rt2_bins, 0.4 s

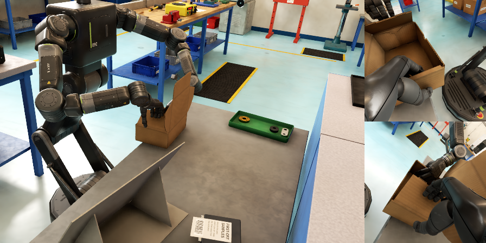R 394 -110 124, -1 17 -99, -3 98 17, 60, tips 15 9 124, 21 83 125, 4 84 125, -13 84 122, -28 87 109. L 360 116 27, -43 -3 -90, 0 100 -4, 4, tips 16 -37 123, 22 -56 126, 4 -57 122, -12 -57 120, -28 -87 110. Base. Camera 983 -1222 776, -33 83 -46, 91 40 8

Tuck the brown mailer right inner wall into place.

0 127 144 84 100 127 128 115 128 133 128 128 123 128 129 124 128 128 123 128 128 124 128 128 128 128 128 128 128 255 128 128 128 128 128 128 128 128 128 128 128 128 128 128 128 128 128 128
